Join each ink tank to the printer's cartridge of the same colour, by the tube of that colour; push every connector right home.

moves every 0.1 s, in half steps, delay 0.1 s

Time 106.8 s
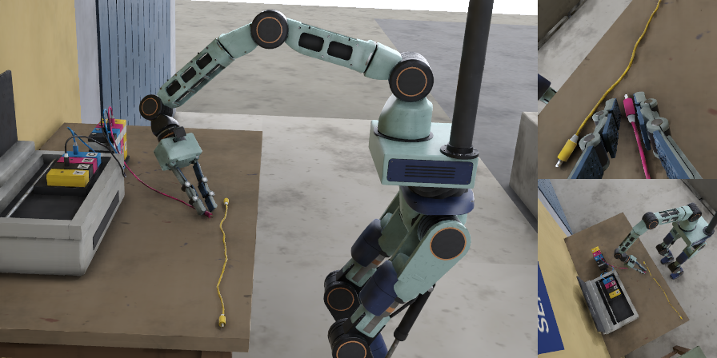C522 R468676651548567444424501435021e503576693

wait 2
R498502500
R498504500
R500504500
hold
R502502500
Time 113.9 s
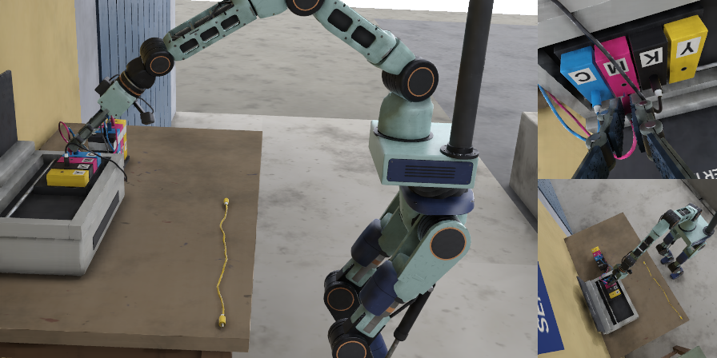C522 R394639648433574501498499400011e519549662

hold
R500504500
R500508500
R500508500
R502506500
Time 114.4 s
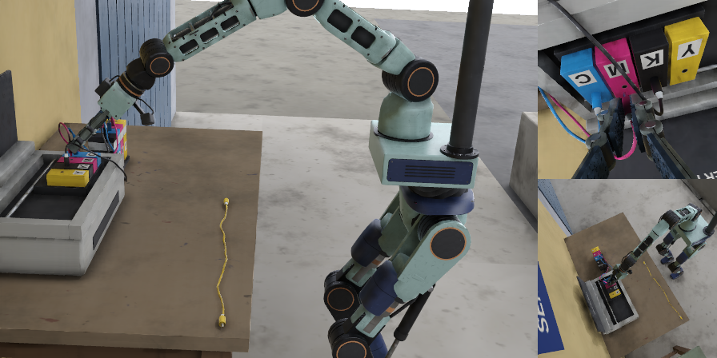C522 R394640648433574501498499400011e519549661

R502506500
R500504498
R498504498
R498504500
R500506500
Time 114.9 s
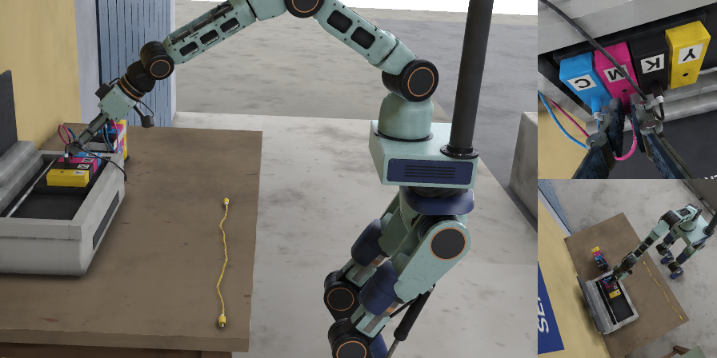C522 R394641648433574501498500400011e519550661

hold
R500504500
R500506500
R500506500
R500508500
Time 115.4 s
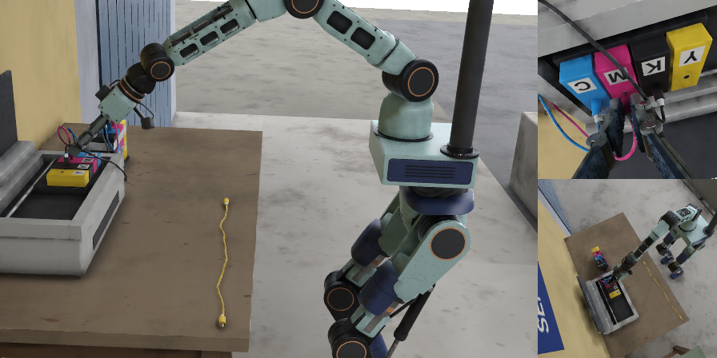C522 R394642648432574501498499400011e519550661

R500508500
R500508500
R500510500
R500512500
R500512500
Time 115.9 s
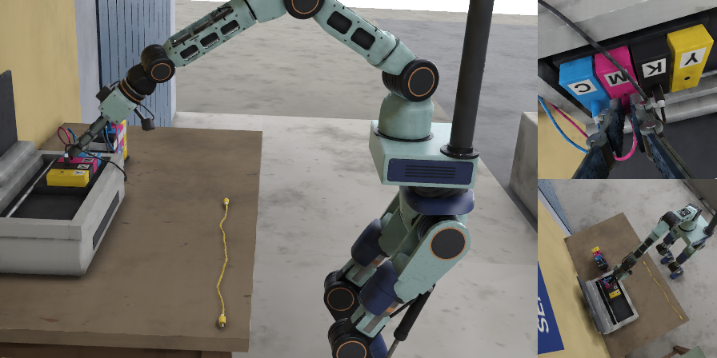C522 R394642648432573501498499400011e519551661

R500512500
R500514500
hold
R500516500
R500518500
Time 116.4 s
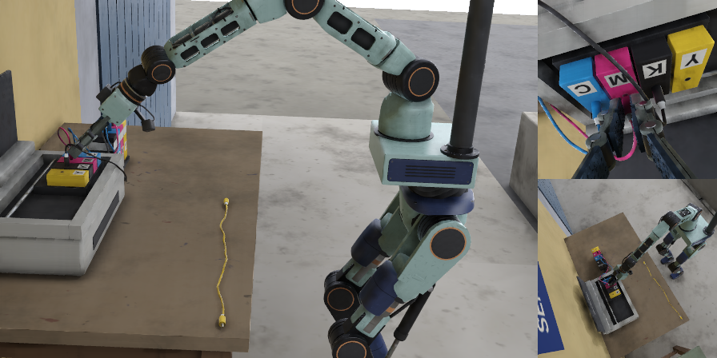C522 R394643648432573501498499400011e519551660

R500520500
R500520500
R500520500
R500518500
hold
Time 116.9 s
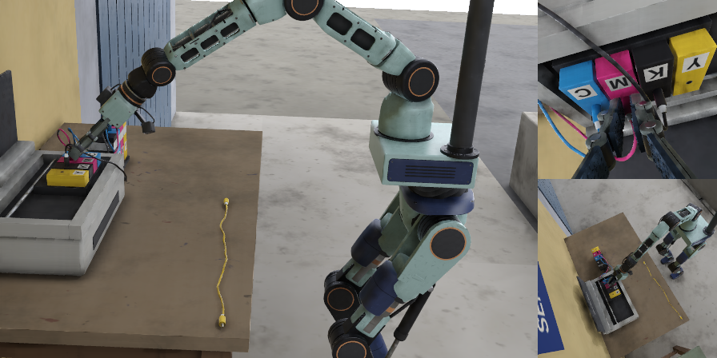C522 R394644648432573501498499400011e518551660

hold
R500514500
R500510500
R502508500
R502504500
R502502500
R502500500
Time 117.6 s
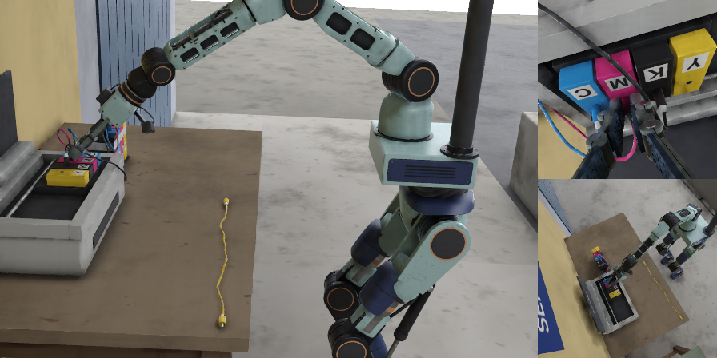C522 R394644648432573501498499400011e518551660

R502498500
hold
R500496500
R500494500
hold
R502492500
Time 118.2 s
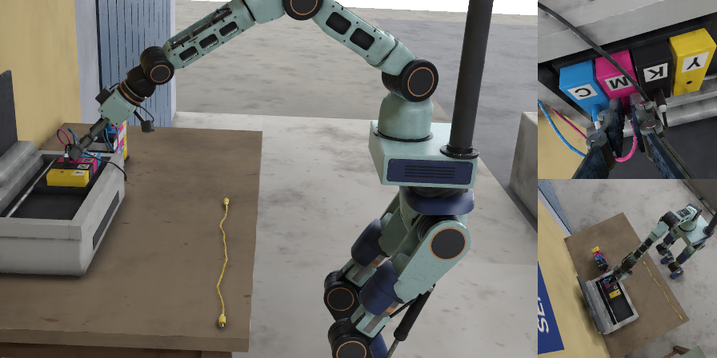C522 R394644648433574501498499400011e518551661

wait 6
R502498500500500500500
hold
hold
hold
R500500500
hold
